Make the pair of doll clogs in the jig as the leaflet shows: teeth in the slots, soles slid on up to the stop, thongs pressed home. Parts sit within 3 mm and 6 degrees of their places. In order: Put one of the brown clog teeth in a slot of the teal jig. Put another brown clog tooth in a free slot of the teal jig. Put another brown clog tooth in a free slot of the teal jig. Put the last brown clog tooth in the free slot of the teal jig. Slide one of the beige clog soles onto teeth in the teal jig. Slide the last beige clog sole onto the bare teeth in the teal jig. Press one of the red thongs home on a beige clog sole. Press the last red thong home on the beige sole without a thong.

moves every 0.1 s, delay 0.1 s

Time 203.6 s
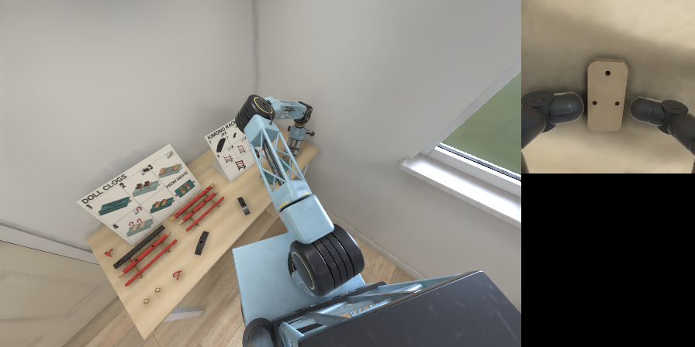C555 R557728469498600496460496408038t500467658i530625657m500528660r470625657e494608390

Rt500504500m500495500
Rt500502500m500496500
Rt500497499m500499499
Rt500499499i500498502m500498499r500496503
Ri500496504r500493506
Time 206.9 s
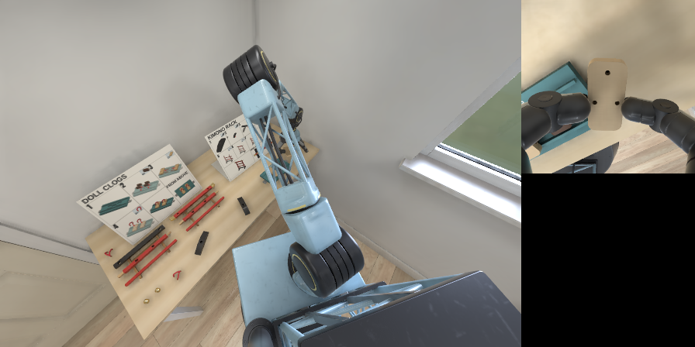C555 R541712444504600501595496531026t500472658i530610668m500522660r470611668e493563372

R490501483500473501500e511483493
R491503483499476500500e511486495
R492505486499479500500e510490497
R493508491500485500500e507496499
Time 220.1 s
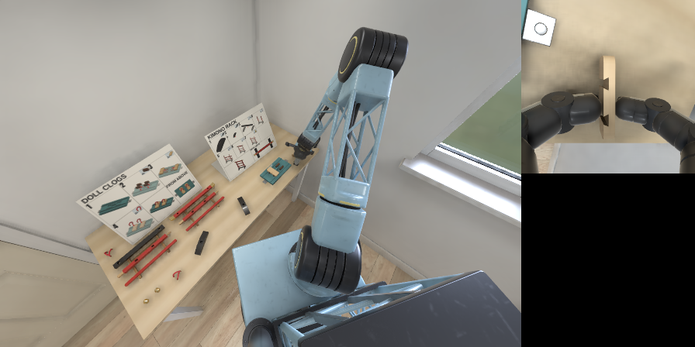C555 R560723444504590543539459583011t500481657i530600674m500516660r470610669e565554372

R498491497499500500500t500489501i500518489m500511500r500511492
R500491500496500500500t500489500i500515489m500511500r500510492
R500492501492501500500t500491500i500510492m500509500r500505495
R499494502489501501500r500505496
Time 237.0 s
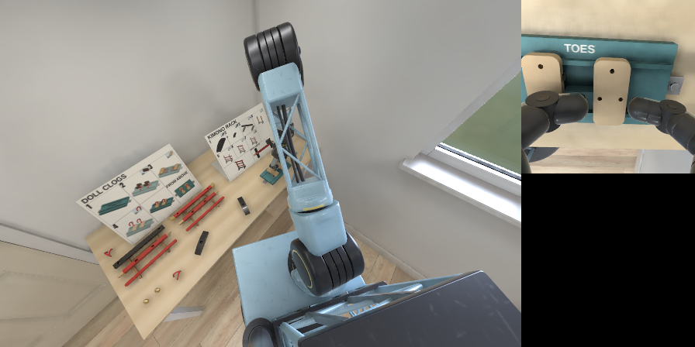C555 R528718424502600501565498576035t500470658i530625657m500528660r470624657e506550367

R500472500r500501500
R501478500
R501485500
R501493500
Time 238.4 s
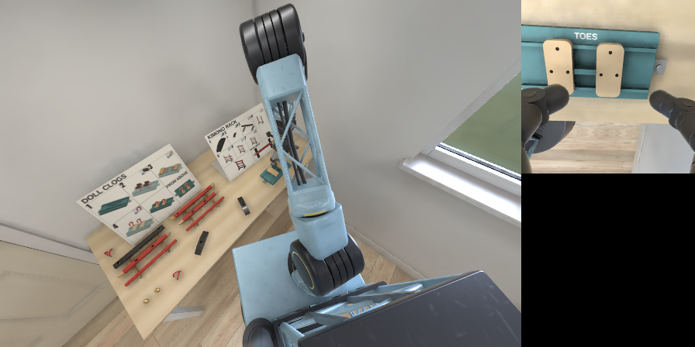C555 R528705424502600501565498576097t500441677i530625657m500561679r470624658e505542359

Rt500483497m500513498
hold
Rt500497499m500504499
R497500498t500502499m500497499
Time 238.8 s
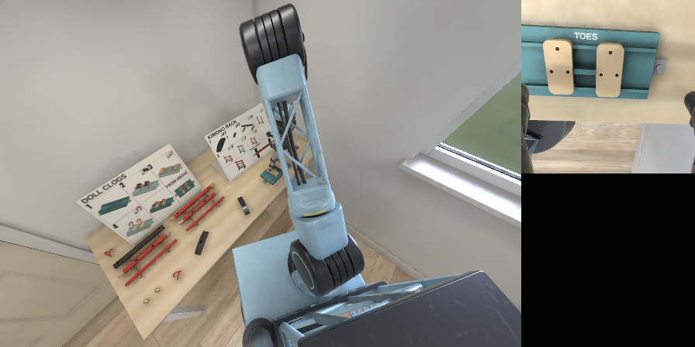C555 R528705424502600501565498576152t500408677i530625657m500589678r470624658e505542359

R492500492500501500500t500506500m500493500
R486500484500503500500t500508499m500491500
R480499475500505500500t500509499m500490500
R474499467500506500500t500510499m500490499
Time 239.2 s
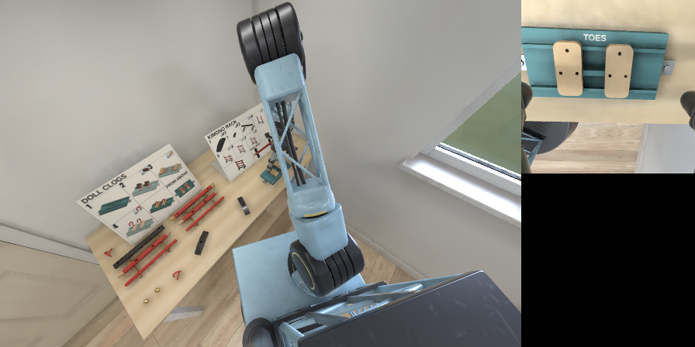C555 R525705421502600501566498575145t500414677i530625657m500583678r470624658e503541357

R469499458500508500500t500508500m500490500
R466499454500510501500t500507500m500490500
R463499452499511501500t500506500m500489500
R462499452499512500500t500507500m500489500
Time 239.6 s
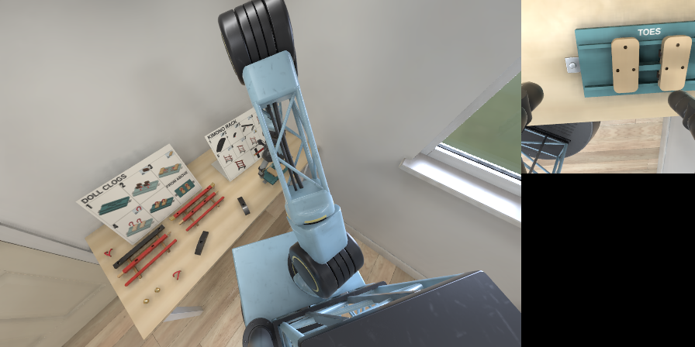C555 R513705405501600502575498566122t500425676i530625657m500570678r470624658e497536347

R462500452499512500500t500508500m500489500
R462501452499513500500t500508499m500489500
R463501454499513500500t500508500m500489500e474495467
R462499454499513501500t500509500m500489500e475495464
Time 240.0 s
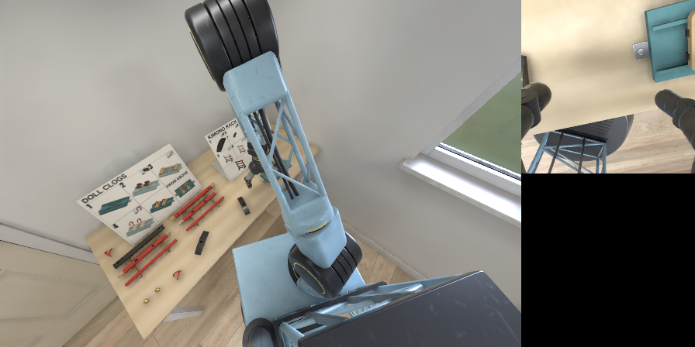C555 R497705385502600501586498551100t500433676i530625657m500556678r470624658e487532334

R462498453500513501500t500509500m500489500e478494463
R463499453500513500500t500510500m500488500e480495463
R464500454499513500500t500509500m500488500e484496465
R465500455499513501500t500509500m500489500e486497466
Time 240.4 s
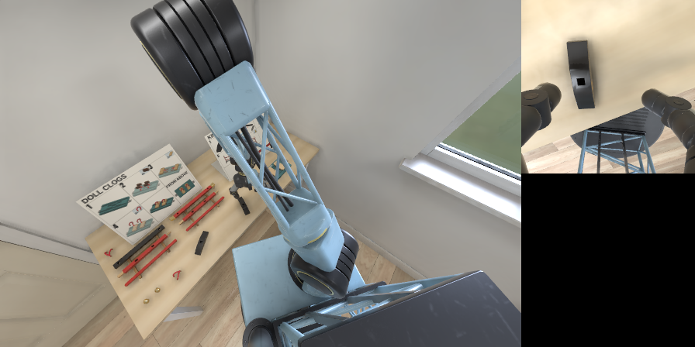C555 R479705362502600501595498531073t500444676i530625657m500540678r470624658e476529314

R466500457500513501500t500510500m500495500e485498464
R466500458500512500500t500511500m500497500e484499463
R465500459499512500500t500511500e485501462
R466500460499512501500t500512500e486502461
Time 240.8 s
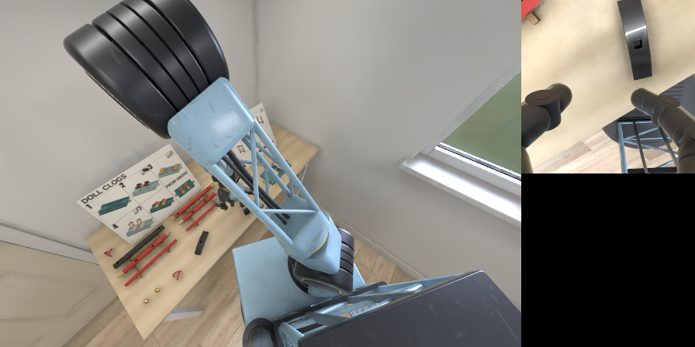C555 R466705347501600501599499515056t500454676i530625657m500533678r470624658e471528302

R466501460500512501500t500504499m500493498r500500499e487503459
R465501459500512501500t500501500m500499500r500501499e487504458
R464502458500512500500t500502500e488505459
R463501457500512500500t500504500m500497500r500503497e494503468
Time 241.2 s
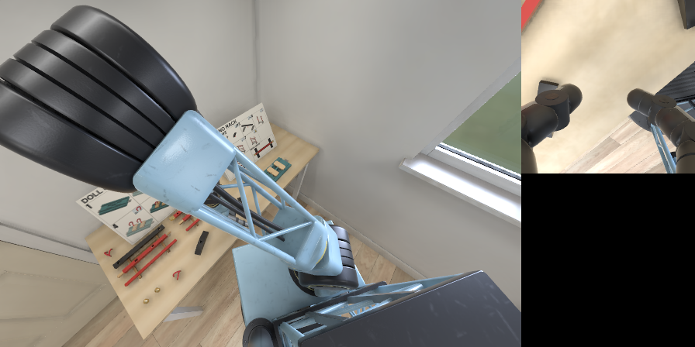C555 R452705329501600500600499497044t500462676i530625657m500529677r470621660e464530284

R463500456499512501500t500501500m500502500e500500476
R464499457499512501500t500503500e502500478
R466499458500512501500r500505496e499503470
R465500457500511501500
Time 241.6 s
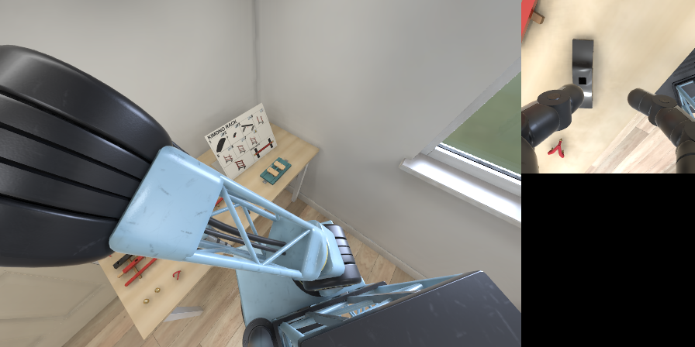C555 R436705311501600500598499479043t500464676i530625657m500531678r470621661e463531271

R465500455500511501500r500503497
R464501456500510500500
R464500456500509500500e497512462
R466502459499508501500
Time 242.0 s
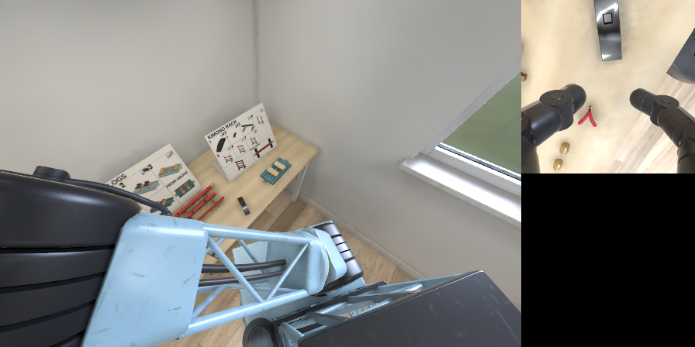C555 R422705293501600501593500463043t500466676i530625657m500532678r470625657e461535253

R472505464499507501500
R479510473500505501500
R488516483500503501500
R495518493
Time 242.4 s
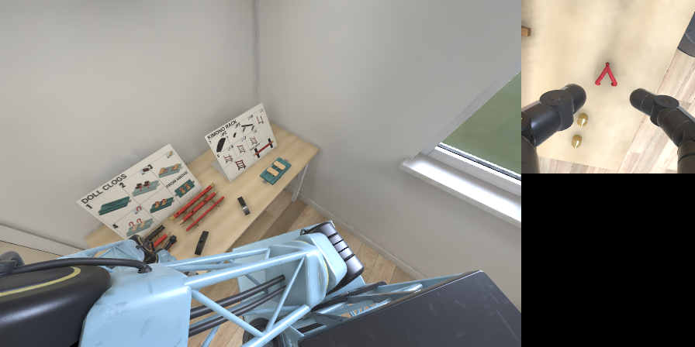C555 R410708278500600501589500453042t500466676i530625657m500532678r470625657e459541240

R499515498
R500509499
hold
hold
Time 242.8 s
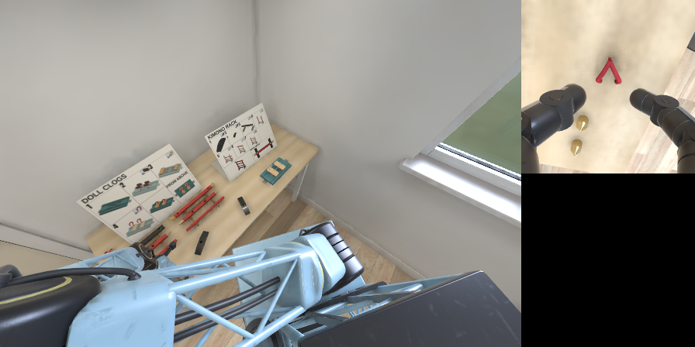C555 R408714275500600500588500452042t500466676i530625657m500532678r470625657e455545240

hold
hold
hold
R501507501
R501515502500501500500
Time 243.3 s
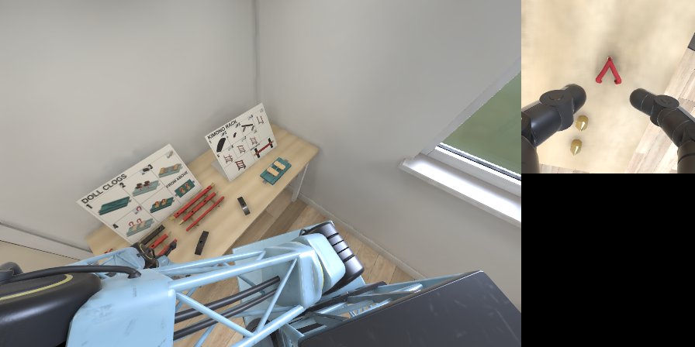C555 R408714275500600500588500453042t500466676i530625657m500532678r470625657e455545241

R501519502
R501517501
R501513500
R500509500500500500500
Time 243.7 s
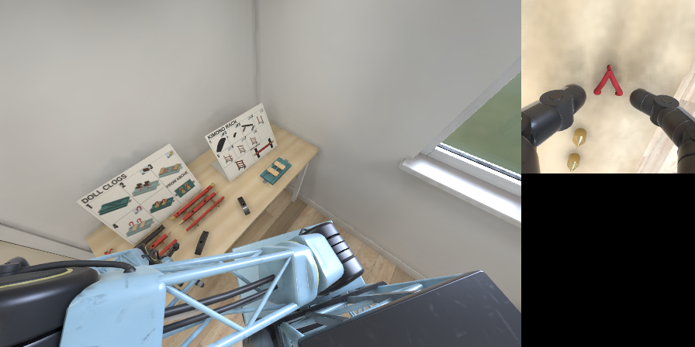C555 R409721276500600500588500452042t500466676i530625657m500532678r470625657e450549243

hold
hold
hold
hold
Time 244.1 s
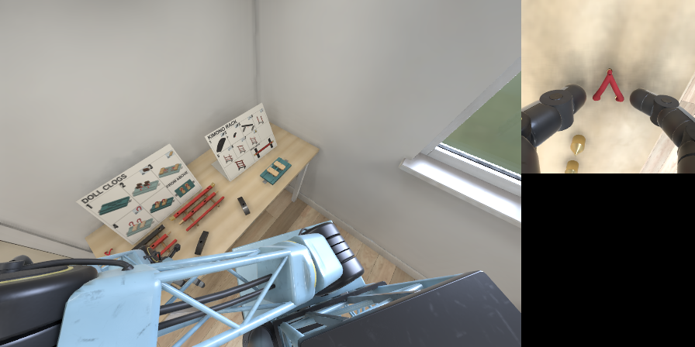C555 R408723276500600500588500452042t500466676i530625657m500532678r470625657e449550243

hold
R501500501t500504500m500497500
Rt500507500m500494500
R501500501t500510500m500491500
Rt500505500m500495500
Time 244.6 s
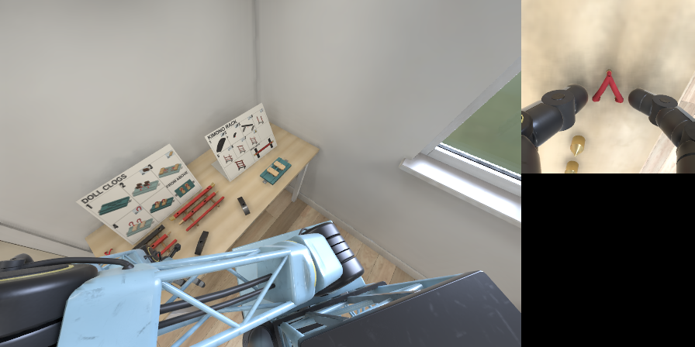C555 R409723276500600500588500452037t500469676i530625657m500529678r470625657e448550243

Rt500505500m500496500
Rt500502499
Rt500503499i500497503m500496499r500495504
Rt500504499i500495504m500494499r500493506
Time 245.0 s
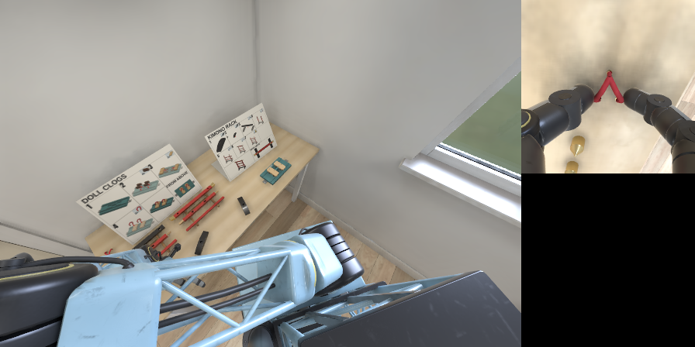C555 R409723276500600500588500452028t500474676i530625657m500525678r470625657e448550244

Ri500494505m500494498r500492506
Rt500503499i500495504r500493505
R500499500i500494505r500493505
R501496500
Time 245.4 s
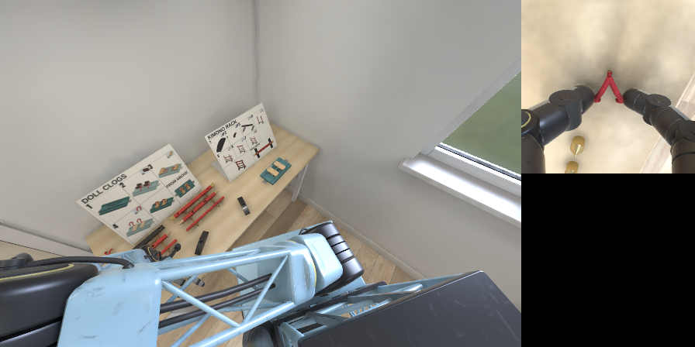C555 R409723276500600500588500452027t500475676i530619662m500524678r470616664e448550244

R501490500
R502482500500499500500i500500499m500496499r500498501
R505474504500497500500
R511468511500495500500i500499500
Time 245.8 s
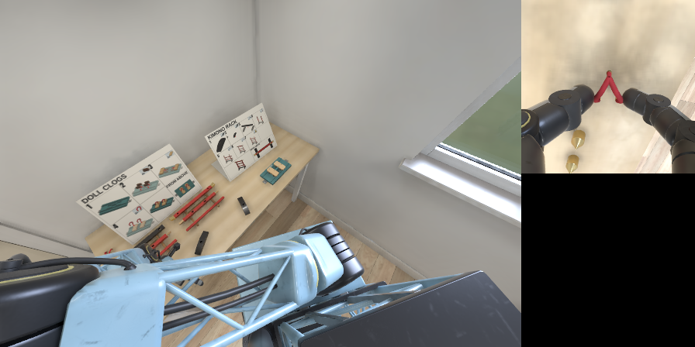C555 R409719276500600500588500452027t500474676i530614666m500524678r470611667e451547243

R520471524500492500500i500497502
R528480537500490500500
R534491546500489499500t500504499i500497502m500495499r500500501
R535497548500488499500i500497502m500494498r500499501e503489541
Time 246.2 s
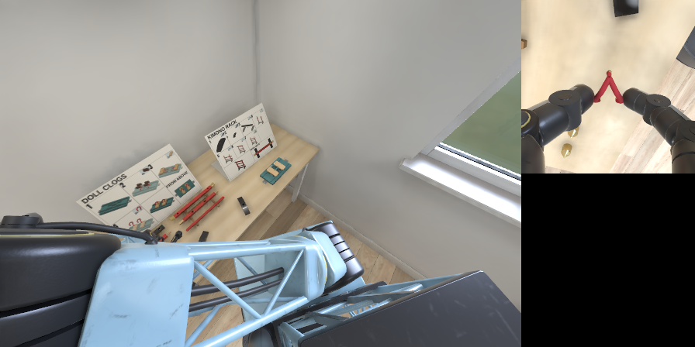C555 R417708286499600500593501462027t500474676i530612667m500524678r470610667e459537250

R535500547500488499500i500496503r500497502e501494535
R535501546500488500500i500496503r500496502e500497528
R536500544500488500500r500497502e498500521
R535500543501488499500e495502516
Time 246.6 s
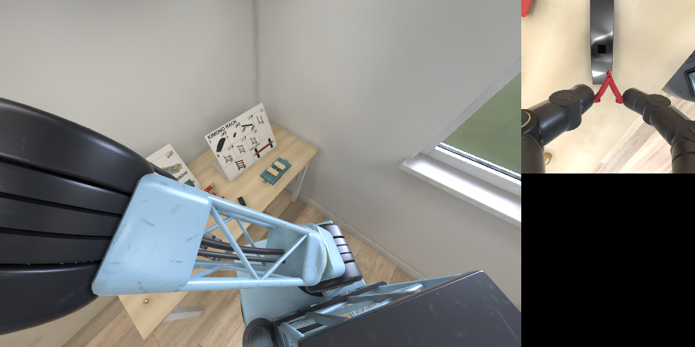C555 R431707305500600500598500479026t500475676i530608670m500524678r470608669e461533266

R534501541501487499500e493504516
R533502540500487500500e495504522
R534501541500487500500e500501532
R534501542501487500500
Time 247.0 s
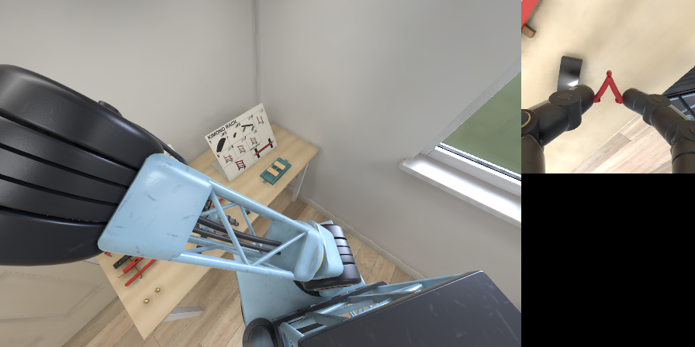C555 R446708323500600500600500498026t500475676i530607671m500524678r470606670e459534275

R534501541501487499500
R533502540500487499500
R532501540500487500500
R533501542500487500500
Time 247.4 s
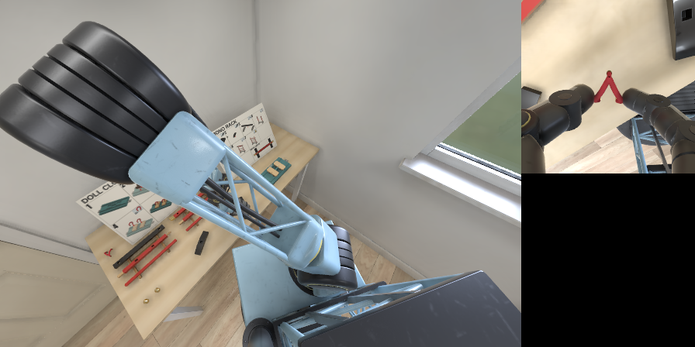C555 R460708340500600500599500517026t500475676i530607671m500524678r470606671e462533294

R535500544501487500500
R536499546501486500500
R538498549500485500500e516503538
R539498550500485499500e515506537
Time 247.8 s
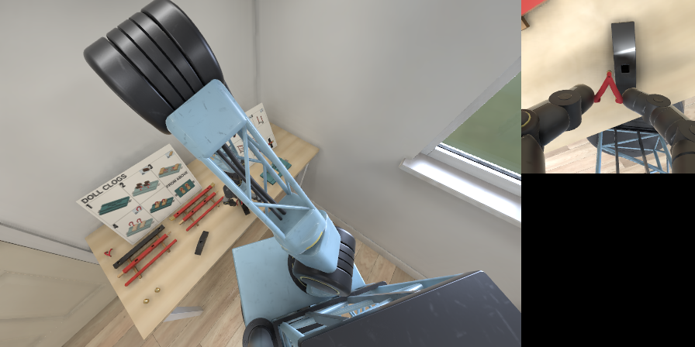C555 R474708358499600500593500536026t500475676i530607671m500524678r470606671e470533313

R537500551500485499500e517507539
R538500551500486500500e519507540
R540500551501487500500e520508538
R541499550501487500500e522508536
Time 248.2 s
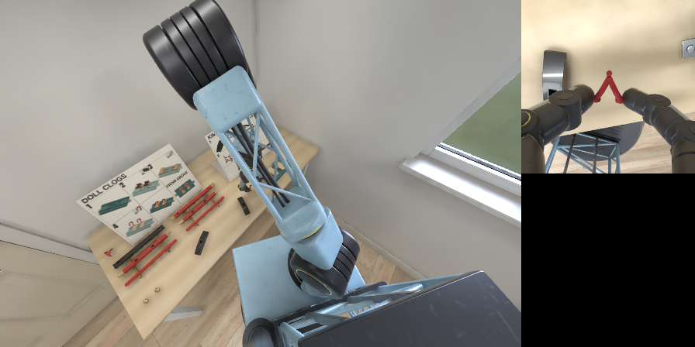C555 R490708380500600499583501556026t500475676i530607671m500524678r470606671e477535330

R541498549501487500500
R539500545500489500500
R535502540500491500500
R529503534501493499500
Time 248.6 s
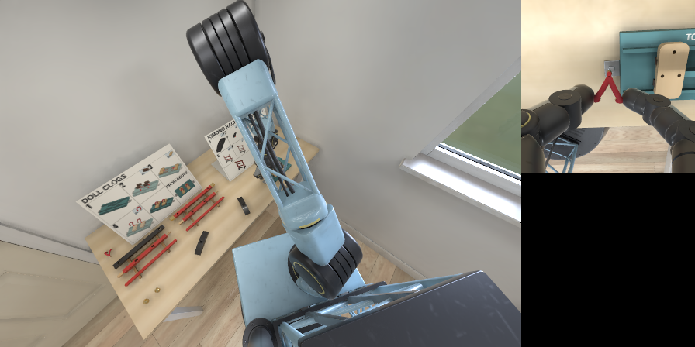C555 R507708400499600500571501570026t500475676i530607671m500524678r470606671e486539345

R524505528501495499500
R515509520501497500500
R508512514501498500500
R503510506
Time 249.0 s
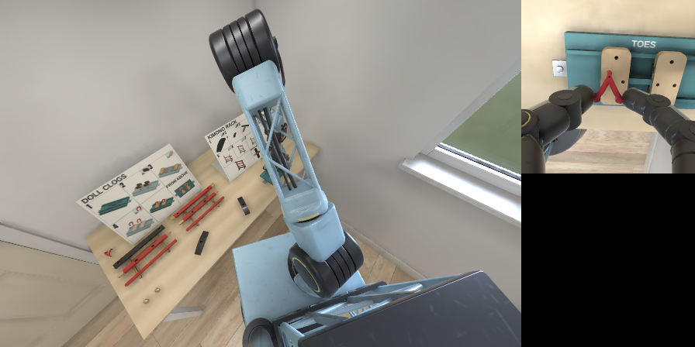C555 R517710412500600500565500576026t500475676i530607671m500524678r470606671e492544354

R500506501
hold
hold
hold
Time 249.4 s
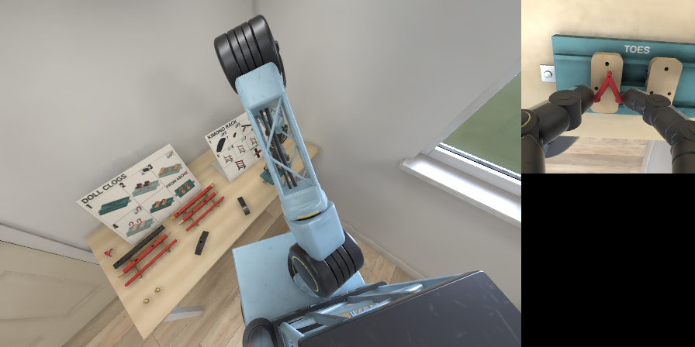C555 R517713414500600500564500577026t500475676i530607671m500524678r470606671e493546357

hold
hold
R497502501501501502500
R495503501502502504500
R496503501
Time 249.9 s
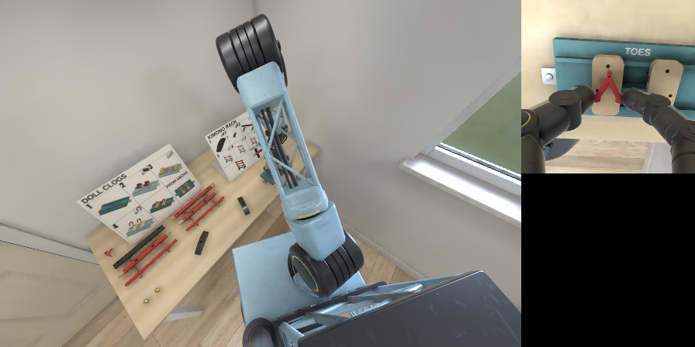C555 R517714414498600501565500576026t500475676i530607671m500524678r470606671e494546357

R497501501
R498501501500500501500
hold
R501500500
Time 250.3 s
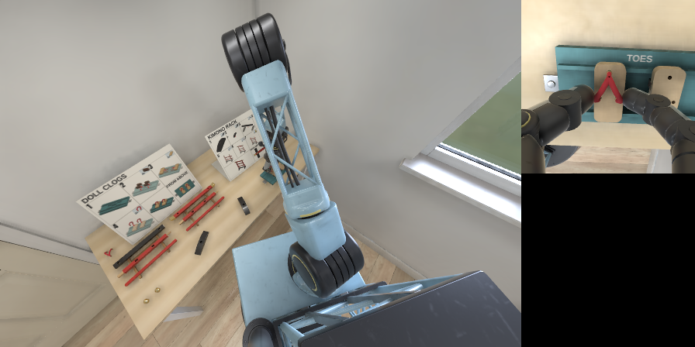C555 R516715414496600502566501575026t500475676i530607671m500524678r470606671e496546358

hold
hold
hold
hold
R500500499
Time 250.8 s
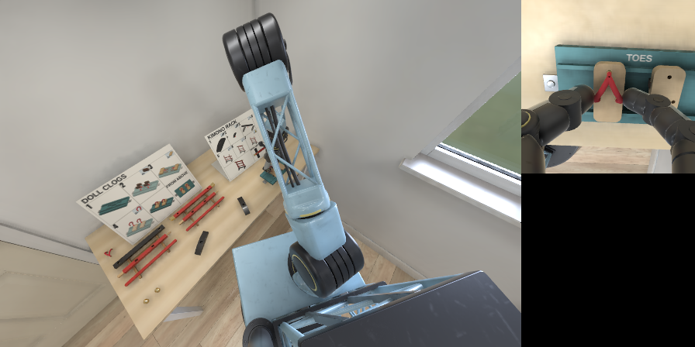C555 R516715414496600502566501575026t500475676i530607671m500524678r470606671e497546359

R501501499
R502502499
R501503499
R501504500
R500504500
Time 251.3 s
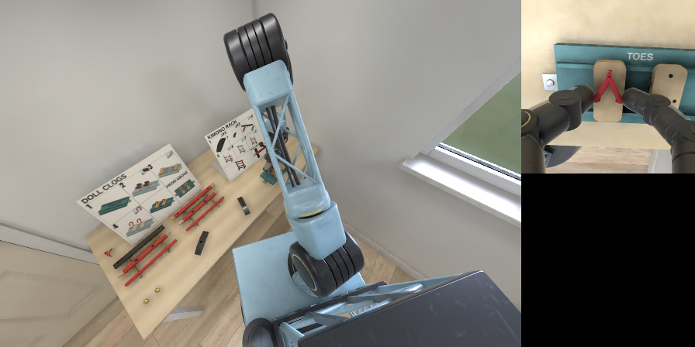C555 R516715414496600502566501575026t500475676i530607671m500524678r470606671e497546359

R500504500
R500503500
R500504499
R500505499
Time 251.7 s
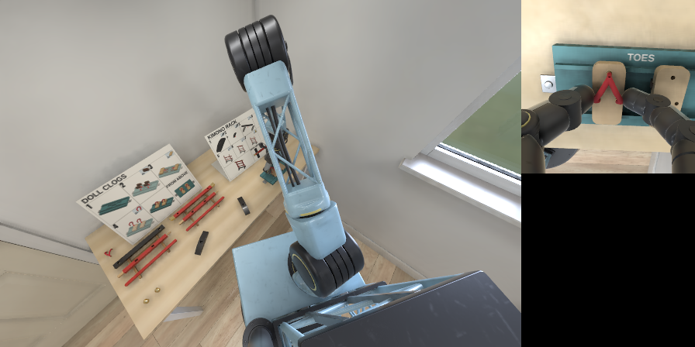C555 R516717414496600502566501575026t500475676i530607671m500524677r470606671e497547360

hold
hold
hold
hold
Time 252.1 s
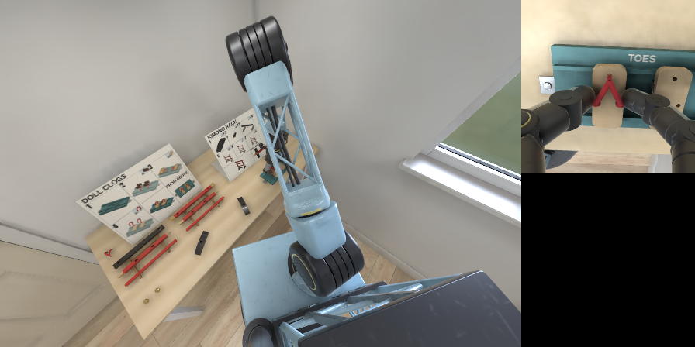C555 R516718414496600502566501575025t500475676i530607671m500523677r470606671e498547361

R501501500
R501500501
R501500502
R502500502
Rm500498500
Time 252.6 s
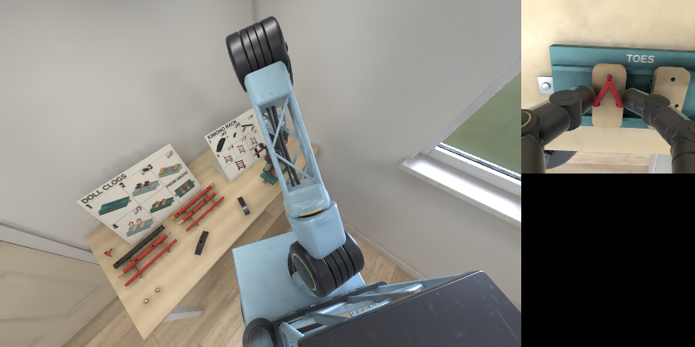C555 R516718414496600502566501575025t500475676i530607671m500523677r470606671e498547361

R501500501i500502499r500502499
R500500500i500502498r500503498
Ri500502498
hold
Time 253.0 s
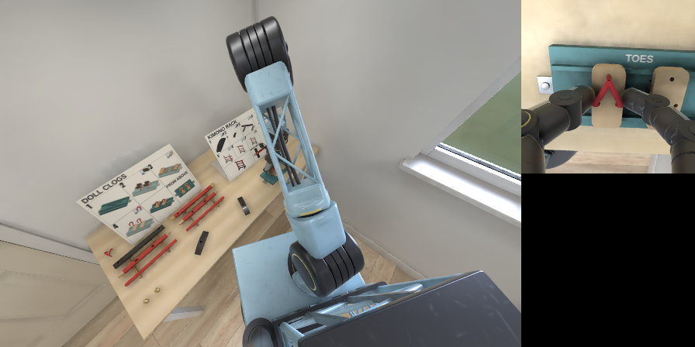C555 R516718414496600502566501575025t500475676i530608670m500523677r470608669e498548361

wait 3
Rt500503499i500501500r500501499
Rt500501500m500499500r500501500
Rt500499500i500499500m500501500r500500501
Rr500499501
Rt500499500m500502500
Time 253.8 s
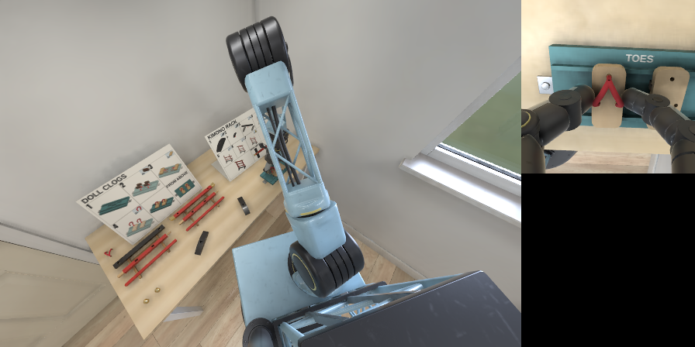C555 R516718414496600502566501575026t500474676i530609669m500524677r470611668e498547361

Rt500499500r500500499
Rt500497500m500504500r500500499
Rt500492500i500505497m500508501r500505497
Rt500493500i500508495m500510501r500510493
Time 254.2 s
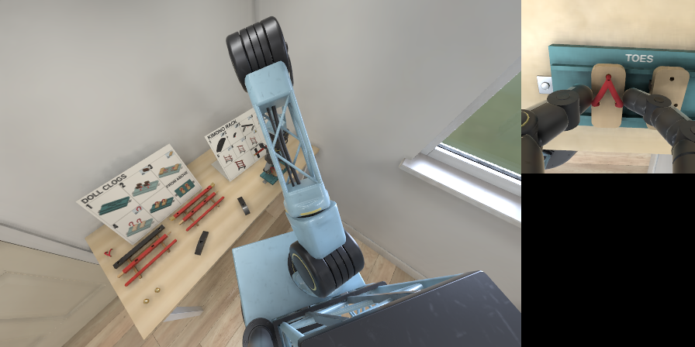C555 R516718414496600502566501575029t500472676i530608668m500525677r470609669e498548361

Rt500496500i500509494m500509501r500511492
R500501500i500509494m500508501r500509493
Ri500508494r500506495
Ri500505496r500503497
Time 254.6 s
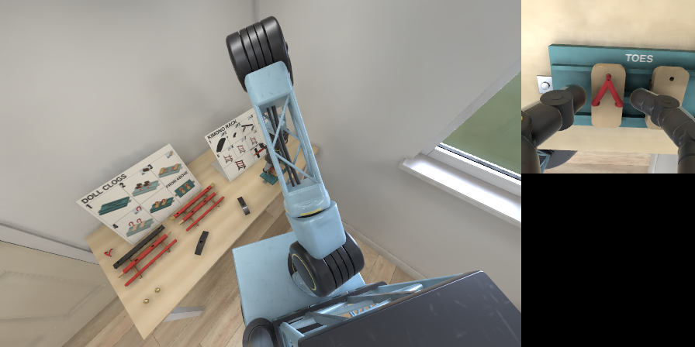C555 R516718415496600502566501575043t500466676i530619662m500533678r470621660e498547361

Ri500502498r500501499
R500500500i500503497r500504496
hold
R501499500
R501496500i500504496m500501501r500503497
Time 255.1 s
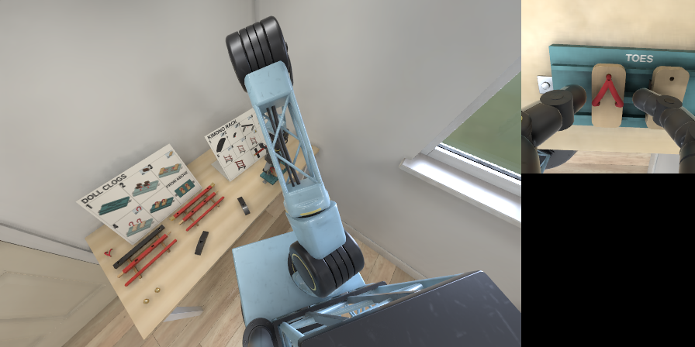C555 R516717414496600502566501575045t500466676i530622660m500535678r470622660e498547361

R500492500m500499501
R497484497500499500500m500496500
R493479494500497500500m500496499
R482480485500493500500m500497499r500503497
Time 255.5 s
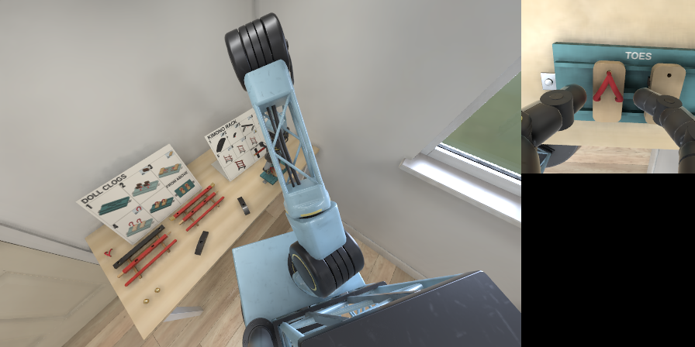C555 R516714414496600502565501576045t500466676i530622659m500535679r470621660e498545358

R470487476500490500500
R459493468500486500500m500499500
R454496464499483499500r500503497
R453500461499482499500
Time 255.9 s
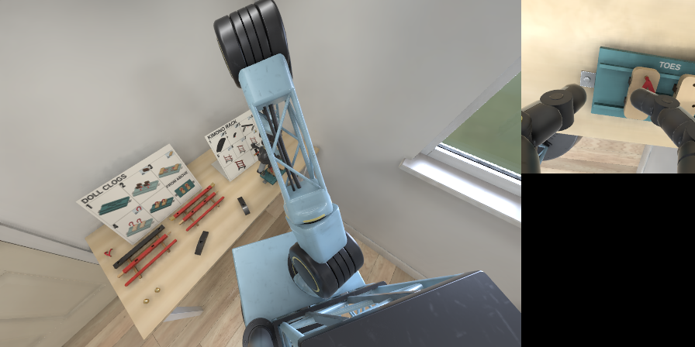C555 R505708405495600502554501584043t500466676i530622659m500532678r470620661e495538348

R453502459499481500500r500503497e482493477
R453503458499480500500r500503497
R451502458499478500500r500506494
R450500457499478500500
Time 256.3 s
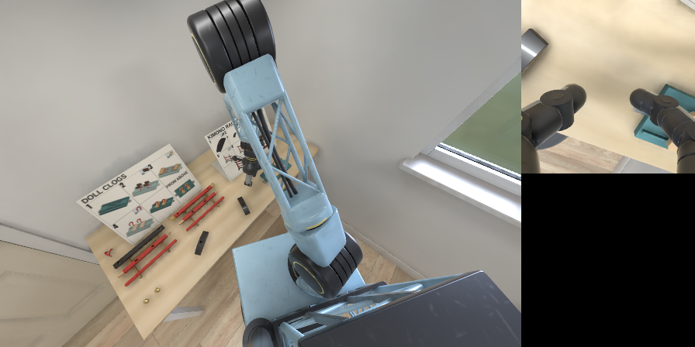C555 R485708388496600500529501596042t500466676i530622659m500532678r470618663e486535338

R451498459500478500500
R452499458499477500500
R454501458499476500500
R455501459499475500500
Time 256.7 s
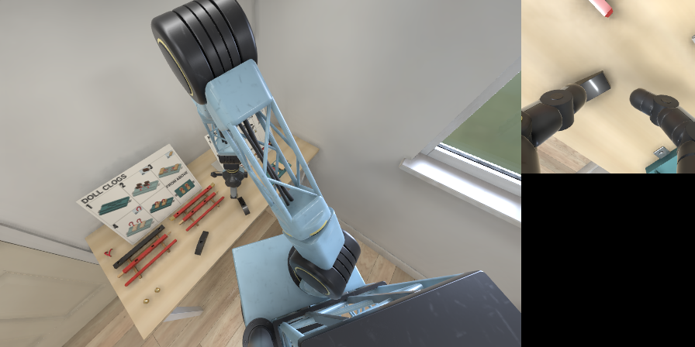C555 R464708370497600499496501600042t500466676i530622659m500532678r470619662e478533327

R455499459499475500500e480501472
R453499458499475500500
R452501456500475500500
R450501457500475500500
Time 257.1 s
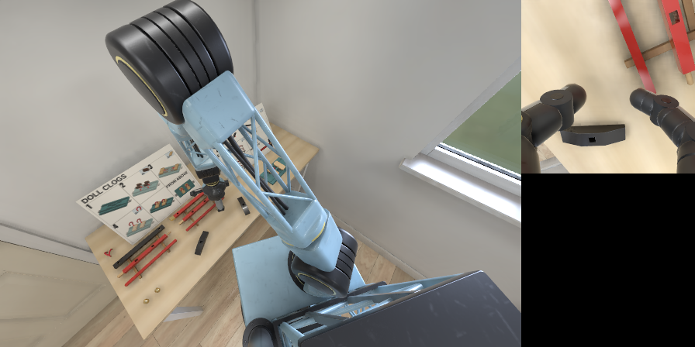C555 R445708353499600497460502592042t500466676i530622659m500532678r470619662e470533315

R450501460500476500500
R467500475500484500500
R488500491
R500499500499499501500
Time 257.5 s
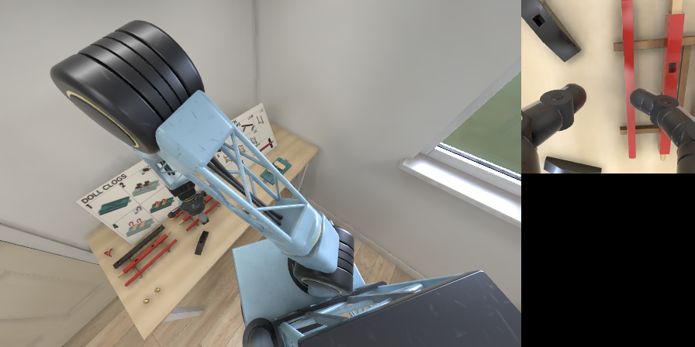C555 R427709337501600497433502574042t500466676i530622659m500532678r470619662e463535304

R501500501
hold
R498500498500499500500
R484498486500491500500
